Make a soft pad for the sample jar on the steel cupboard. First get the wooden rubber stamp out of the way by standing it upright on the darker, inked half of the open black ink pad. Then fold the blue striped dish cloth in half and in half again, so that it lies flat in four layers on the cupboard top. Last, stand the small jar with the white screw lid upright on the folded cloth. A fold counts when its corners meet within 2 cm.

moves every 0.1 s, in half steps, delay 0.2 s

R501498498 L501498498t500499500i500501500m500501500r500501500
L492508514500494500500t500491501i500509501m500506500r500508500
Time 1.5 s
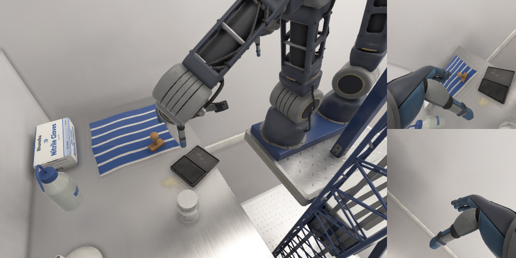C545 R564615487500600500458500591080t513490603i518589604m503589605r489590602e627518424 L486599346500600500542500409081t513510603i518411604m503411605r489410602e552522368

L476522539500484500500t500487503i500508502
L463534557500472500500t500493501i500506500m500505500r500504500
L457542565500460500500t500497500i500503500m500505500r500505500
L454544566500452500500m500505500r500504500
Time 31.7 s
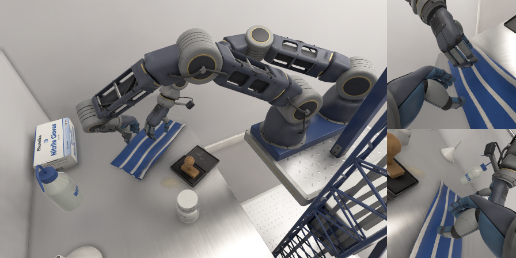C545 R464648385500600498432499427039t512513604i518565606m503565606r490566602e553594438 L440646386500600500461500408040t512487604i517434606m503435606r489434602e499564371

R499542482 L512546514500506500500
R500534493 L509538504
R500526497 L506528502
R502516501 L504514501
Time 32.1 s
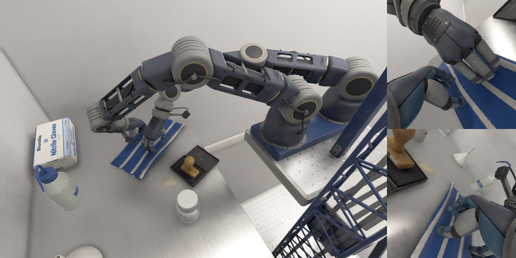C545 R462657381500600499440499420039t512513604i518565606m503565606r490566602e551601433 L444656391500600501451501413040t512487604i517434606m503435606r489434602e497568373

Rm500501500
hold
Rt499502500
Rt499505500i500495500m500496500r500495500 Lt500494500i500505500m500505500r500505500
hold
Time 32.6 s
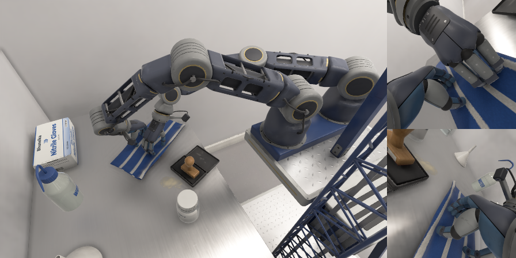C545 R462659381499600499440499420040t513512604i518565605m503565605r490566602e550602432 L444659392500600501451501413040t512487604i517435605m503435605r489434602e497569373

Ri500495500m500496500r500495500 Li500505500m500505500r500505500
Rt500505500i500495500m500496500r500495500 Lt500495500i500506500m500505500r500505500
Ri500495500m500496500r500495500 Li500506500m500505500r500505500
Ri500495500m500496500r500495500 L502510497t500496500i500506500m500505500r500505500
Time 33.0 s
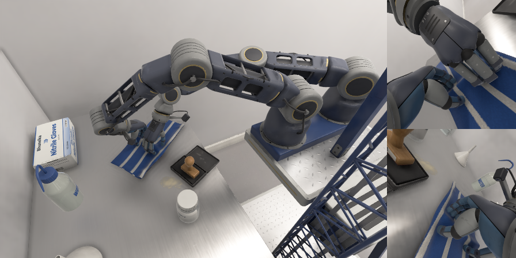C545 R462659381499600499439499420034t513514604i518560605m503560605r490560602e550602432 L444659392500600501451501413031t512484604i517440605m503441605r489441602e497569373

Rt500499500i500495500m500496500r500495500 L502510494t500496500i500506500m500505500r500505500
Rt500499500i500495500m500496500r500495500 Lt500496500i500506500m500505500r500505500
Ri500495500m500496500r500495500 L502510497t500496500i501505500m500505500r500505500
Ri500495500m500496500r500495500 Lt500501500i501505500m500504500r500505500
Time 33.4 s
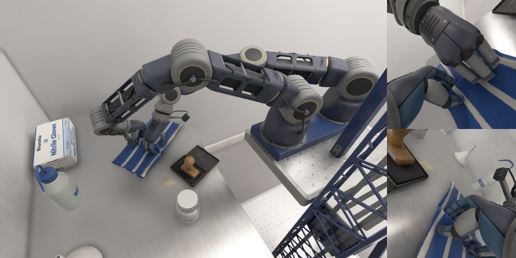C545 R462659381499600499439499420028t513514604i517555605m503555605r490553602e550602432 L444659392500600501451501413021t512480604i517447605m503447605r489447602e497569373

Ri500495500m500496500r500496500 Lt500499500i500502500m501500500r500506500
Ri500495500m500496500r500497500 Lt501486497i499507498m500503499r500505500
Rm500496500 Lt503474491i499513494m500506497
Rt500508500i500497499m500499500r500497500 Lt504467485i499518491m500509496r500502500
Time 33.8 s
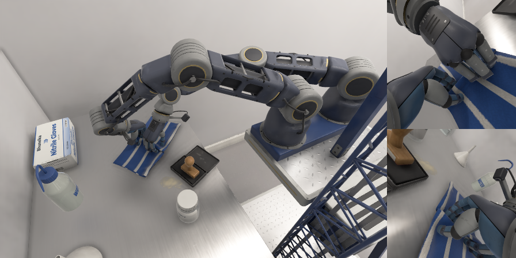C545 R462659381499600499439498420023t513514604i517549605m503551605r490549602e550602432 L444659392500600501451501413016t513479604i518451605m504451605r489453602e497569373

R506514502t502522495i500491496m500496498r500496500 Lt503475488i499515493m501507497r500502500
Rt503534489i499484493m501493497 Lr500502500
Rt504532487i499484492m501492496r500497500 Li498516493m500507498r500502500
Ri498486493m500493497r500497500 Lt502475486i497517492m500508497r500503500
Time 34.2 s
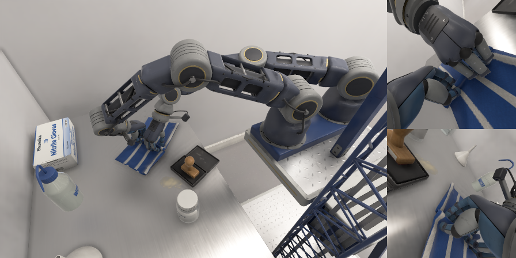C545 R462660381499600499439499420004t513527602i518542603m503546603r490545602e550602432 L444659392500600501451501413000t514467602i519455604m504455603r489456602e497569373

Rt503525489i498485493m500493498r500496500 Lt502475487r500503500
Rt503526488i498484492m500492497r500496500 Lt502477489i498516493m500507497r500503500
Ri498483492m501492497r500496499 Lt502480491i498514494m500506498
Ri498483493m501491497 Lt501482492i499513495m500505498
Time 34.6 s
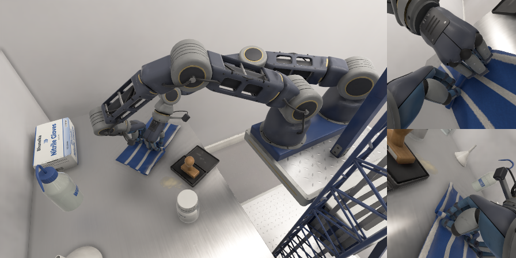C545 R462659381499600499439499420001t513529602i518541604m503543603r489541603e550602432 L444659392500600501451501413000t514468602i518456604m504456604r489459602e497569373

Rt503523491i498485494m501492498r500497499 Lt501484494i498511496m501504499r500501500
Rt502521492i499487494m500493498 Lt499486495i495508497r500501500
Rt502517495i499490495m499495498 Lt499489497i496507498m500502500
Rt501513497i499492497m499496499 Lt499492498i497506498m500501500r500501500
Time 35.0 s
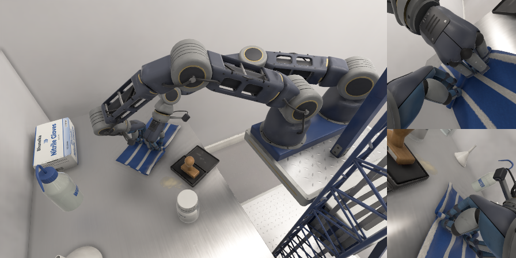C545 R462659381499600499440498420001t513527603i517539604m504541604r489540603e550602432 L444659392500600501451501413000t515469603i520457605m504458604r489461602e497569373

Rt501510498i500494498m500497499 L501508498t499494499i499505499
Rt501507499i500495498m500498500 Lt499495499i499504499
Rt500506499i500496498 Lt499496499i500503499m499500500
Rt500505500 Lt499497499
hold
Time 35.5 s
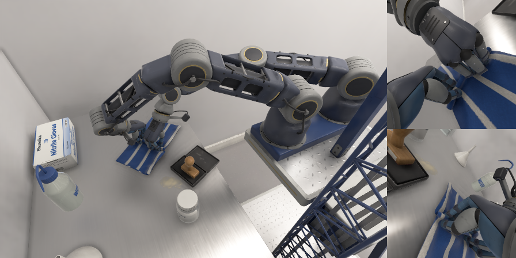C545 R462659381499600499440499420001t513526604i518540605m503541605r489540603e550602432 L444659392500600501451501413000t514470604i518457605m504458604r489462602e497569373

R504512501t501510498i499494498m501497499 L501508498t500492498i499505499m501502500
R504512501t501514495i499491496m501496498 L500504497t500487496i499508497m501503499
R504510501t501515495i499490496m501495498 Lt500486495
R504508501 L501502498t500485495i499509496m500504498
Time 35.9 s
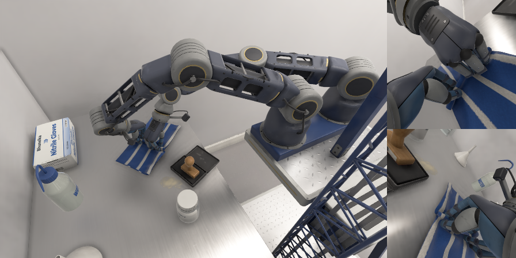C545 R462659381499600499440499420001t513527605i518540605m504541605r489540603e550602432 L444659392500600501451501413000t514470604i518457606m503458605r489462602e497569373

R504506501t501516495 L502500497
R502502501 L502498497
R499496502 L502492497
R499488502 L505484496
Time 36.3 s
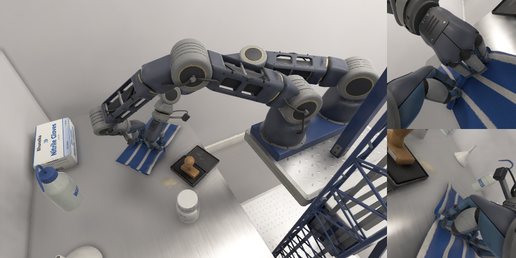C545 R462659381499600499440499420000t513526605i521538604m504541606r489539603e550602432 L444659391500600501451501413000t514470604i518457606m503458605r489462602e497569373

R499476502m500494497 L505476496
R500468500 L504470498
R503476500 L503476500
R503490500
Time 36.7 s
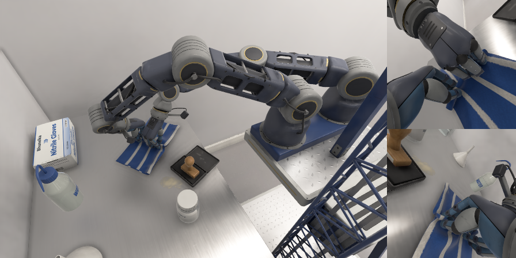C545 R461655382499600499440499420001t513526605i521538604m504541606r489538602e550600431 L444654391500600501451501413000t513470604i518457606m503458605r489462602e498566372

hold
hold
R501476496499500504500e500498507 L501474496500498500500
R498452489497498508500e504486508 L499450492500496500500
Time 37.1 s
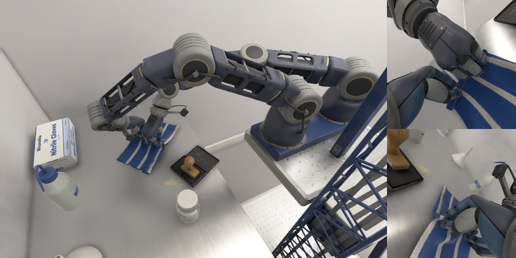C545 R461654382500600499440499420001t513526605i521538604m504541606r489538602e550599431 L444653391500600501451501413000t513470604i518457606m503458605r489462602e499565372

R493438480491496516500 L493434480500492500500
R489432472488492523500 L485428469500488500500
R490428470484490528500 L484426464499486502500
R493430470483492530500 L489430464499486502500
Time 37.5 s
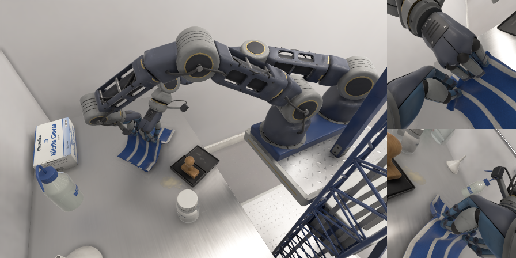C545 R458642377488599493443488419000t513526605i521538604m504541606r489538602e551596434 L442640387500600501456501410000t513470604i518457606m503458605r489462602e501560371

R492434474484492525500 L489434467500486500500
R491438476487492521500 L487438471500488500500
R492448477492496514500 L489446474t501486495
R494456481497498508500 L493456480500496500500
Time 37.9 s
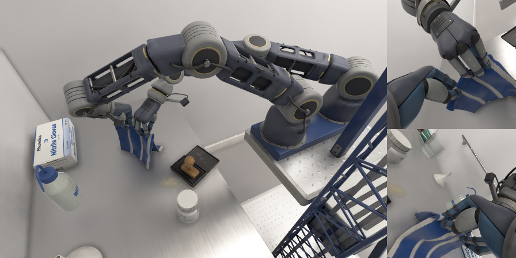C545 R455627371471594481452469418000t513526605i521538604m504541606r489538602e552593437 L439626380500600500466500406000t513470604i518457606m503458605r489462602e504557368

R498476489 L496474489
R501492496
L503498500
hold
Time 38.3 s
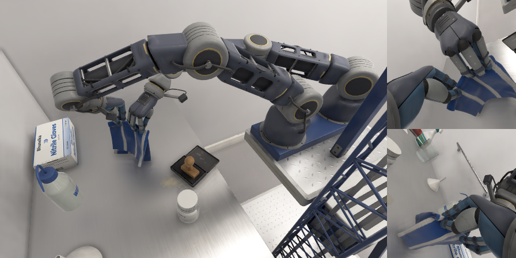C545 R454622369468593479454466418000t513526605i521538604m504541606r489538602e552592434 L437620378500600500467500405000t513470604i518457606m503458605r489462602e504558367

hold
hold
hold
hold
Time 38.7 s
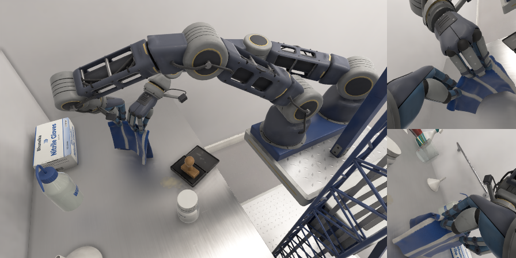C545 R454622369468593479454466418000t513526605i521538604m504541606r489538602e552592434 L437621377500600500467500405000t513470604i518457606m503458605r489462602e504558367

hold
hold
hold
hold
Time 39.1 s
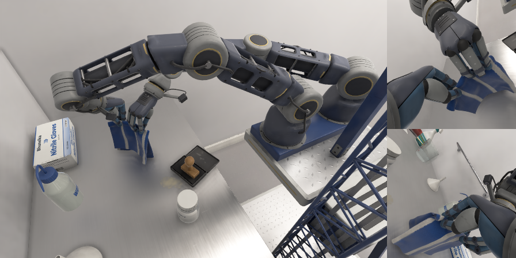C545 R454622369468593479454466418000t513526605i521538604m504541606r489538602e552592434 L437621377500600500467500405000t513470604i518457606m503458605r489462602e504558367

hold
hold
hold
hold
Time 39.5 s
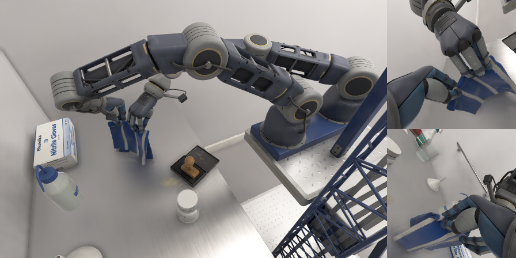C545 R454622369468593479454466418000t513526605i521538604m504541606r489538602e552592434 L437621377500600500467500406000t513470604i518457606m503458605r489462602e504558367

hold
hold
hold
hold
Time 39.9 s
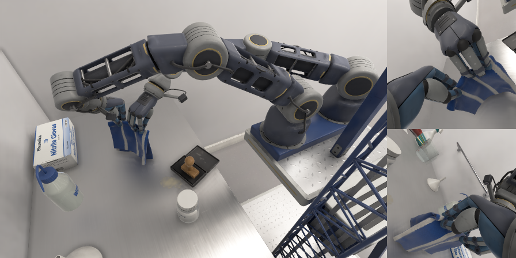C545 R454622369468593479454466418000t513526605i521538604m504541606r489538602e552592434 L437621377500600500467500406000t513470604i518457606m503458605r489462602e504558367

hold
hold
hold
hold
